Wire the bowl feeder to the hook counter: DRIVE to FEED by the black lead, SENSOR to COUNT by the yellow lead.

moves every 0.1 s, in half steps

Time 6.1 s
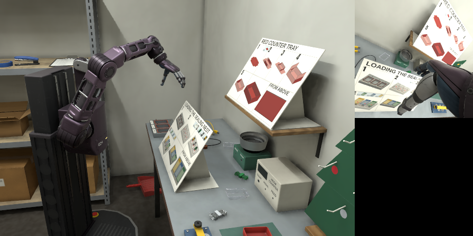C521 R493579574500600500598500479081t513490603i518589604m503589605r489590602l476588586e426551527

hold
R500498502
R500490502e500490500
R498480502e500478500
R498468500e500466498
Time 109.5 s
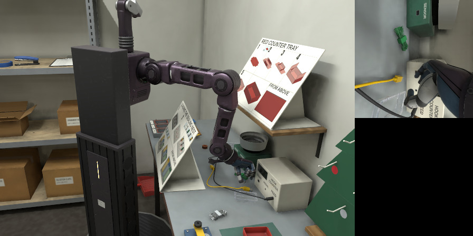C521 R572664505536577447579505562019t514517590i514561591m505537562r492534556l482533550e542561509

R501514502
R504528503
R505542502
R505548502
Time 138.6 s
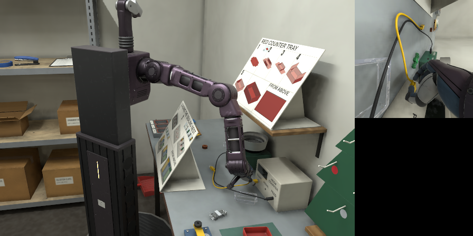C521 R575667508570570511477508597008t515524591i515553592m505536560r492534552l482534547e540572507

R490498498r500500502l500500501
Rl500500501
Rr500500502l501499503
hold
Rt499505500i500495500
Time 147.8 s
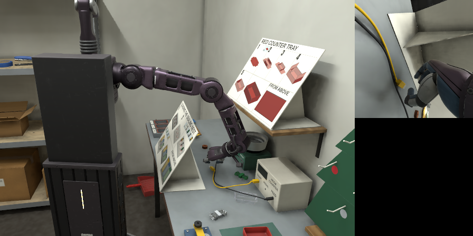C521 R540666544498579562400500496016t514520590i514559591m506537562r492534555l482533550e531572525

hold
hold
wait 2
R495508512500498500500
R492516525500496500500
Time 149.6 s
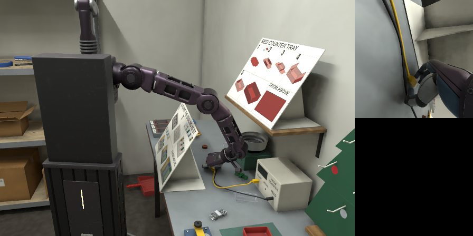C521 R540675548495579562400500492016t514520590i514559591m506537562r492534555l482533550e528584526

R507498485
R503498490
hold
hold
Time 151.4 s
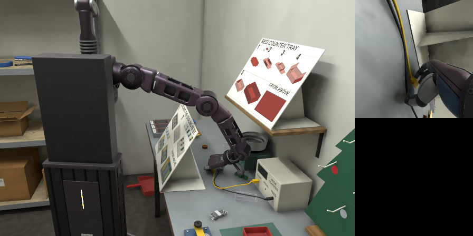C521 R541676544495579561400500492013t514522590i514557591m506537562r492534555l482533550e527586525

hold
Ri500495500
hold
Rt500502500i500495500
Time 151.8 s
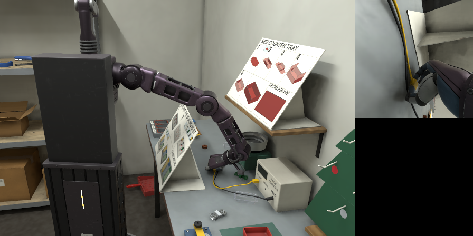C521 R541676544495579561400500492008t514524590i515552592m506537562r492534555l482533550e527586525

Rt500503500i500495500
Rt500501499i500498499
Rt501504498i501495497m500500498r500500498l501500498
Rt501508497i501492496m500500497
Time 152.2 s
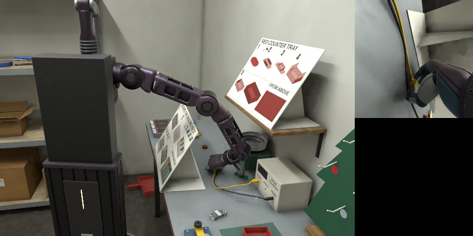C521 R541676544495579562400500492006t514525590i515550592m506537562r492534555l482533550e527586525

Rr500500497
Rm500500497l501500498
Rt501509496i502491495r500500498
Rt502514494i503486492m500500497r500500498l500500498
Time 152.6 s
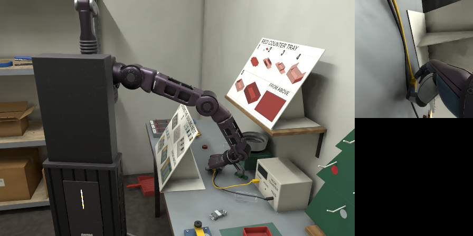C521 R541676544495579562400500492004t514526590i515550592m506537558r492534552l483533547e527586525

Rt502515493i503485491r500500498l500500498
Rm500500497r500500498
R496496502t502516492i503484490r500500498l500500498
Rm500500498r500500498
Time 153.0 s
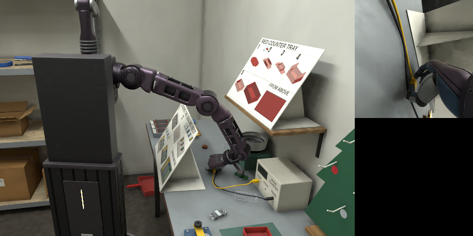C521 R541675544495579562400500492004t515527590i516550593m506537555r492534550l482533545e527585525

R498496500
R498498500m500501498r500501498l500501499
hold
hold
R498492502
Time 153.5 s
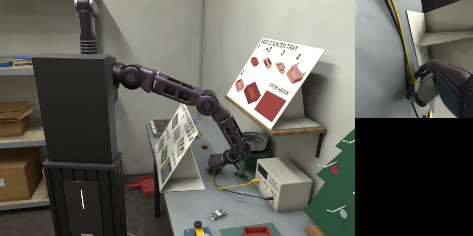C521 R541675544495579562400500492005t515527590i516550593m506538553r492535548l482534543e527585525

R498484500
R498476500500506500500
R500470502500512500500
R505470507500522500500
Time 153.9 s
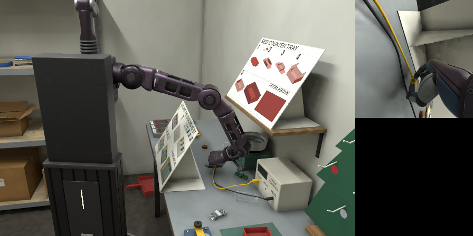C521 R541670544499579562400500498005t514527590i516550593m506538553r492535548l482534543e529579525

R509474509500532498500
R513478511500542498500
R517480516502548498500
R516482518502550496500
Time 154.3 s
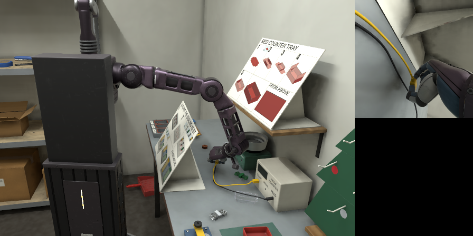C521 R545666547518578560404501528004t514527590i516550593m506538553r492535548l482534543e531571525

R516484518502550496500
R517484516500550496500
R517484516500550498500
R517486516502550498500
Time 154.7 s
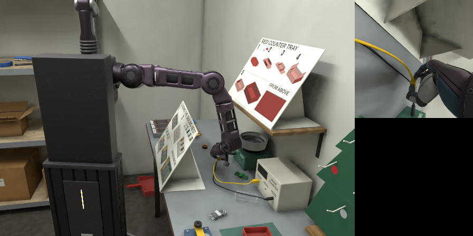C521 R549663550540577549420503560004t514527590i516550593m506538553r492535548l482534543e531565526

R519488516504552496500
R521490516504550496500
R523490516504550496500
R525492516504550496500
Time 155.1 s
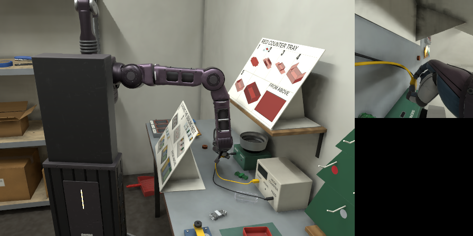C521 R555661553557575534447502585004t514527590i516549593m506538553r492535548l482534543e531561527

R525492516504550496500
R523492514504546498500
R521492512504540498500
R513494509502530498500
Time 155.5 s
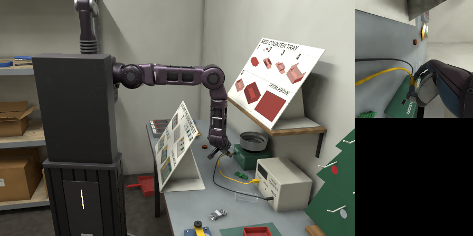C521 R560660555565574517475500597004t514527590i516549593m506538553r492535548l482534543e531559528

R507496507500520498500
R504498504
hold
hold
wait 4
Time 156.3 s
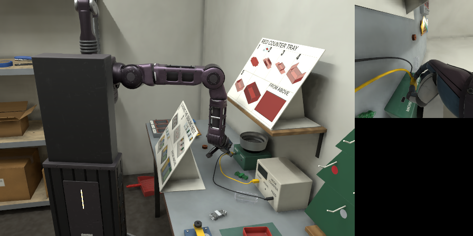C521 R561660556567573513481500598004t514527590i516549593m506538553r492535548l482534543e531559528

R502508496504502500500
R507520491506504501500
R513532485506504501500
R520536484506504501500
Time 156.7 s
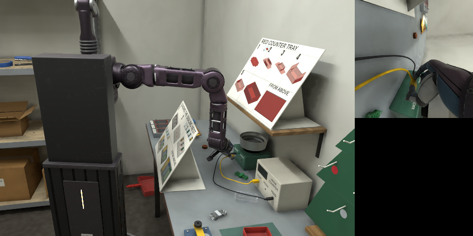C521 R562663554567573514483497598004t514527590i516549593m506538553r492535548l482534543e531564527

R521528490506504501500
R518514498
R512504501
R508500503
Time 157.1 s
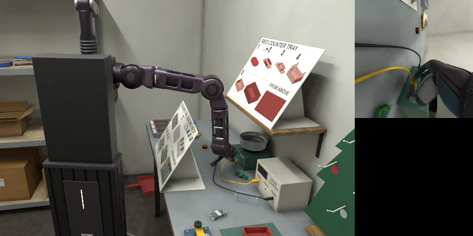C521 R567668553567573515485494599004t514527590i516549593m506538553r492535548l482534543e531569526

hold
hold
hold
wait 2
R500498500t503517491i503483489r500501499l500501499
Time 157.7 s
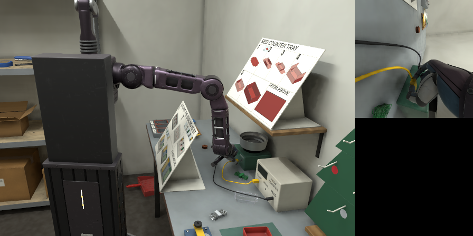C521 R567668553567573515485494599004t514527590i516549593m506538553r492535548l482534543e531570526

R502496500i503483488
R506498503
R508498503t503518490r499501500
R508498503
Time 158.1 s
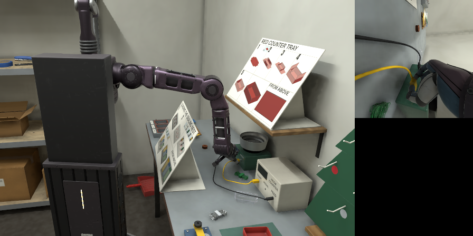C521 R569667553567573515485494599005t514527590i515550593m506538553r492536547l482535542e531570526

R508498503
R510498503
R512500503
hold
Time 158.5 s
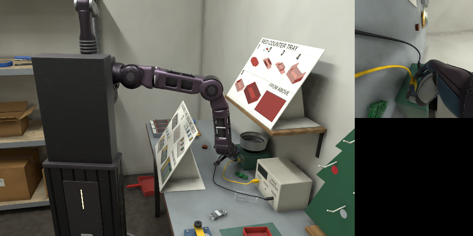C521 R570668553566573515485494599005t515527590i515550593m506538553r491536547l482535542e531570526

hold
hold
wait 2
Rt501509496i502490495
Rt500499500i500499500
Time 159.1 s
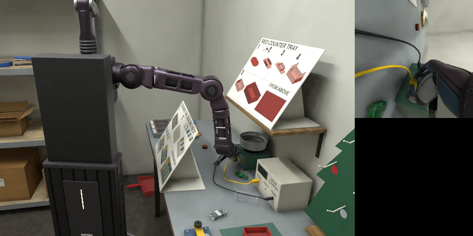C521 R570667553567573515485494599005t515527590i516550593m506538553r491536547l482535542e531570526

Rt500498500i500502500
Rt499497500i499503500
hold
R498498502
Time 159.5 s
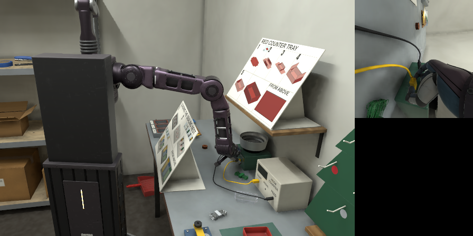C521 R571668553567573515485494599009t514524590i515552593m506538553r491536547l482535542e531570526

R494498501i500501500
R488498499t501501500i500502499m500499503r500499502l500499502
R482498496
R476498494t501502500
